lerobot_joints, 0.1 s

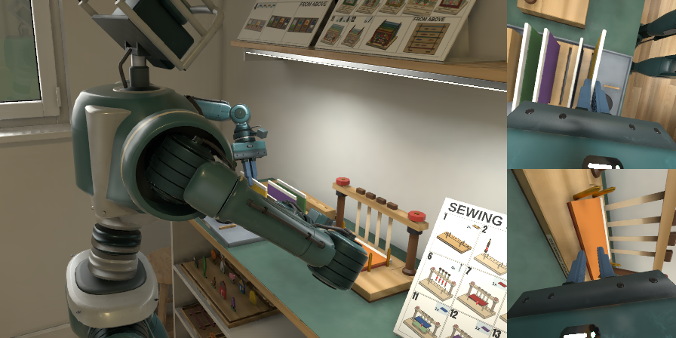R joints 57 21 -94 105 -1 -79 0, 504 -5 63, 83 9 -55, 55 6 84, 22. L joints 72 79 -79 107 107 -72 -62, 404 320 142, 3 -42 -91, -100 -8 1, 5. Torso joints 447. Base. Camera -128 -950 615, 37 88 -30, 92 -38 2
{"right_j1.pos": 57.3, "right_j2.pos": 20.7, "right_j3.pos": -93.6, "right_j4.pos": 104.9, "right_j5.pos": -0.9, "right_j6.pos": -79.0, "right_j7.pos": 0.1, "right_grip.pos": 20, "left_j1.pos": 72.1, "left_j2.pos": 79.1, "left_j3.pos": -79.1, "left_j4.pos": 107.3, "left_j5.pos": 106.7, "left_j6.pos": -71.9, "left_j7.pos": -61.5, "left_grip.pos": 5, "t1.pos": 446.7, "forward.pos": 0.0, "left.pos": 0.0, "turn_left.pos": 0.0}

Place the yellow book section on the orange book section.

{"right_j1.pos": 56.5, "right_j2.pos": 22.7, "right_j3.pos": -95.7, "right_j4.pos": 108.1, "right_j5.pos": -9.9, "right_j6.pos": -77.6, "right_j7.pos": 2.7, "right_grip.pos": 20, "left_j1.pos": 74.4, "left_j2.pos": 77.1, "left_j3.pos": -77.1, "left_j4.pos": 106.2, "left_j5.pos": 109.2, "left_j6.pos": -76.5, "left_j7.pos": -57.9, "left_grip.pos": 0, "t1.pos": 446.8, "forward.pos": 0.0, "left.pos": 0.1, "turn_left.pos": 0.0}
